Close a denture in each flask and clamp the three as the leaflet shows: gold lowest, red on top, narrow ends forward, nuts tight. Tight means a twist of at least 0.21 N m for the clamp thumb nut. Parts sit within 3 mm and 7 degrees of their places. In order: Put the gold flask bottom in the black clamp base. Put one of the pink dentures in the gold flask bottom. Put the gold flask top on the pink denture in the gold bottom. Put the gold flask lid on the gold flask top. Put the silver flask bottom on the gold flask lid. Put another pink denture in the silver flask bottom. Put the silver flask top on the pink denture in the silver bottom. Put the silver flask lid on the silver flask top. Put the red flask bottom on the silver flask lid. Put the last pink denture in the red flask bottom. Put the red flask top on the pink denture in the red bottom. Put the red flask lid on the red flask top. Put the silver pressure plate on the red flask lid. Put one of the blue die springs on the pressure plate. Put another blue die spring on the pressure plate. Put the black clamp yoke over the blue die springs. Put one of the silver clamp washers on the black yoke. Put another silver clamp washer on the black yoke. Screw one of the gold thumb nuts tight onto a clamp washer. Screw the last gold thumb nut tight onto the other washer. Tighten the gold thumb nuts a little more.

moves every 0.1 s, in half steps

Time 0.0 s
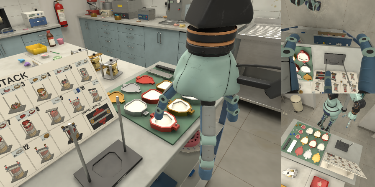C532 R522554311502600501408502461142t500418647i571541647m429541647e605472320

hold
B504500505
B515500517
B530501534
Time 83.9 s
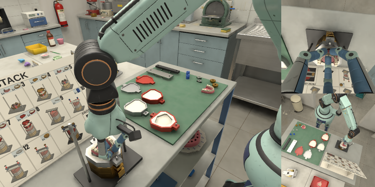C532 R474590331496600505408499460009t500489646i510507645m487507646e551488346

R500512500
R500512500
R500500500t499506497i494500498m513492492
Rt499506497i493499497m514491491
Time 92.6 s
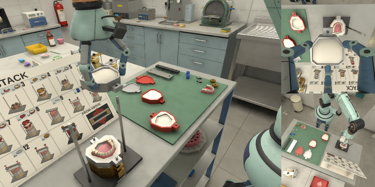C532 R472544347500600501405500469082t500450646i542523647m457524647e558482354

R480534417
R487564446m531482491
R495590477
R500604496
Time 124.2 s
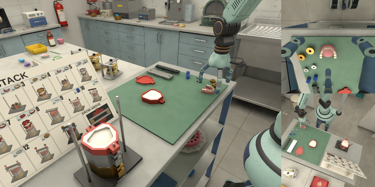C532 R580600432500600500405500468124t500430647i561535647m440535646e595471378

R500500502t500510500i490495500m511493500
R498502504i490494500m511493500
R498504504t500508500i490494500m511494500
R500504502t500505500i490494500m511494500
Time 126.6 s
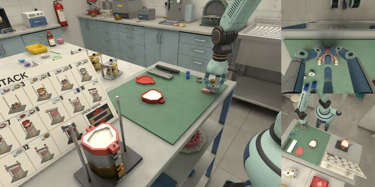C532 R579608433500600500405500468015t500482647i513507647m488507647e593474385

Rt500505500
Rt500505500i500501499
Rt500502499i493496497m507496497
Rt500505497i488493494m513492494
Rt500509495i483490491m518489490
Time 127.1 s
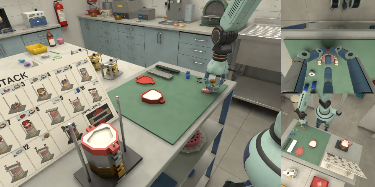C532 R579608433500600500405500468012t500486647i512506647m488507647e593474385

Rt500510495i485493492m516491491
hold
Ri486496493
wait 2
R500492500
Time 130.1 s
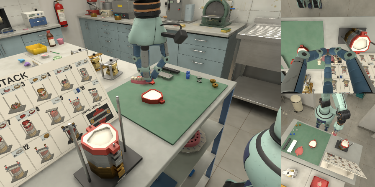C532 R500549357501600501405501469008t500488645i510505646m488506647e587469359

R420480428500502502500
R419492425
R417498421
R419508423
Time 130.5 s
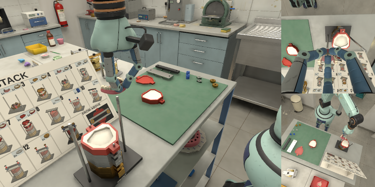C532 R485547343500600501405501470008t500488645i509505646m488506647e570476354

R428524431
R450558451t499506497i486498493m518492489
R471588472
R491594489
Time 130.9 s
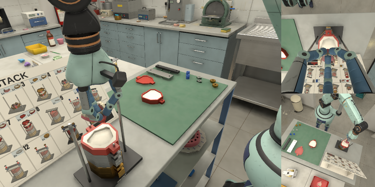C532 R473561331501600501405501470009t500488645i510505646m488506647e557483348

R500582498
R502562500
R502542500
R502526500t499504498i488499495m517493491
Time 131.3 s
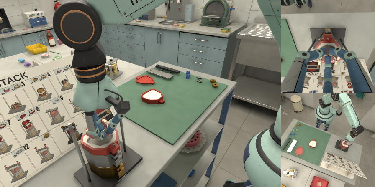C532 R473573331500600501405500470009t500488645i509505646m488506647e554485348

R500516500t499502499i491499496m515494492
R500506500t499502499
Rt499503499
Rt499503498
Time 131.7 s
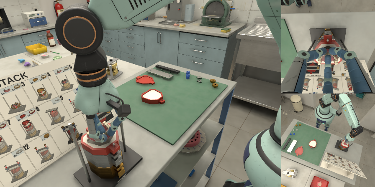C532 R473575331500600501405500470009t500487646i510505646m488506647e554485348

hold
hold
R502500498501498506500
R504500499502498512500
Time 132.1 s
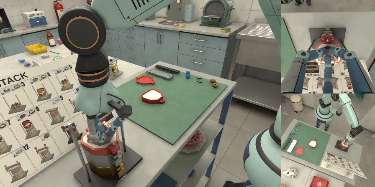C532 R473575331497600501405497469009t500487645i510505646m488506647e555485348

R504502499503498510500
R502504500
R500508500
R498510500
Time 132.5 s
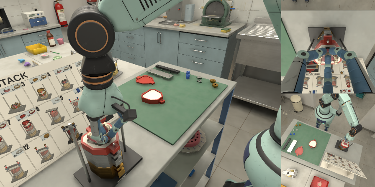C532 R473576331494600502405495468009t500487645i510505646m488506647e557483348

R500510500
R500510500
R500512500
R500512500
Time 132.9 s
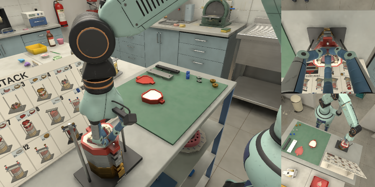C532 R473578331493600502405495468009t500487645i510505646m488506647e556484348

hold
R500500500t499504499i489499496m517493491
Rt499505498i488499495m517493490
Rt499505498
Rt499504498
Rt499504498
Rt499504498
Rt499503499i491498496m514494492
R500500500t500501500i496500499m506498498
R500498500t500499500i501500500m499500500
Rt500497500i503502500m498502500
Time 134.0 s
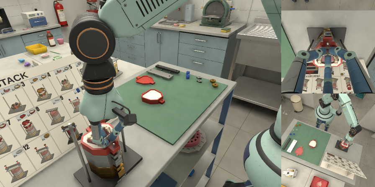C532 R473579331494600502405495469011t500486646i511505647m487507648e556484348

R500496500t500495500i504503500m496502500
R500490500t500483500i516510499m486509498
R500482500t500473501i524515500m477514499
R500466500t500465501i531519500m470518499
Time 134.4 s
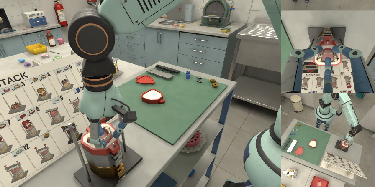C532 R473576331494600502405495469039t500471646i523512646m476514647e557483348

R500448498t500471500i527517500m474516500
R500428500i518511500
R500410504
R507410521500500498500t500498500
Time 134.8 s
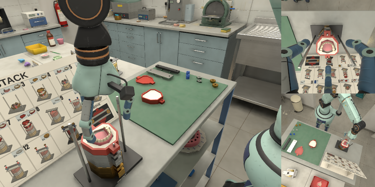C532 R473564331493600502405494469097t500443647i548528647m452528647e561481349

R517420540m499500500
R526450568
R534480587500500498500
R535498595
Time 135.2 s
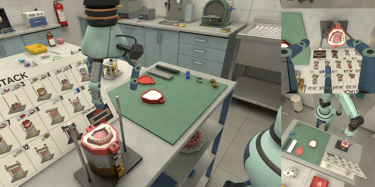C532 R478550342494600502405495468100t500442647i550529647m450529647e568476354

R535504593499500496500
R533514593
R533524595
R531536589
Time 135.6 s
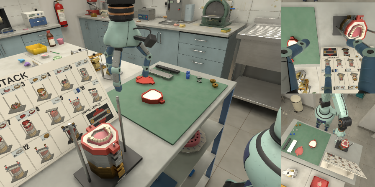C532 R485552363496600501405496468100t500442647i550529647m450529647e574474360

R530546586500500498500
R528550582500500496500
R526552582
R526556582
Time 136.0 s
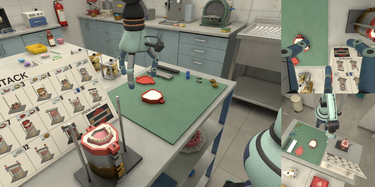C532 R492563383497600500405498468100t500442647i550529647m450529647e575474365

R530560582502500498500
R530558580
R530556580500500498500
R530554582
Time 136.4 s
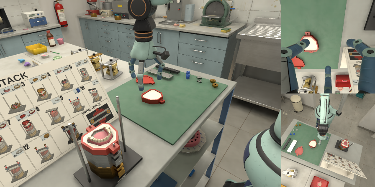C532 R499576401499600500405499468100t500442647i550529647m450529647e573477371

R530556584
R528560580500500498500
R525562572
R519564557502500498500
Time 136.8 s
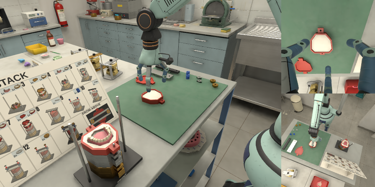C532 R505587417499600499405499468100t500442647i550529647m450529647e569481380

R511560538
R506548519
R503532506
R502516502
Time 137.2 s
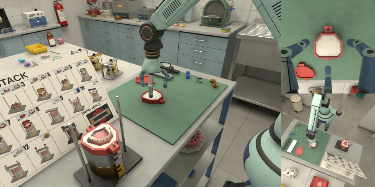C532 R507599424500600500405500468100t500442647i550529647m450529647e565485385

R500506500
hold
hold
R498510500
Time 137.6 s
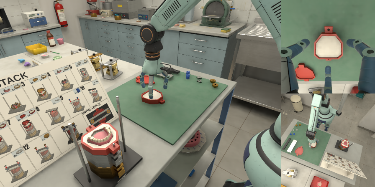C532 R507600424500600500405500468100t500442647i550529647m450529647e565486385

R498520498
R500526498
R500524500
R500520500
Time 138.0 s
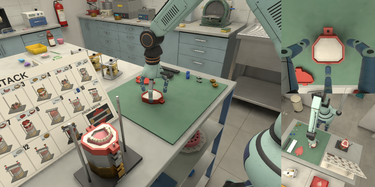C532 R507605424500600500405500468100t500442647i550529647m450529647e563488386

R500514500
hold
R500502500
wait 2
Rt500507500i496497500m505497500
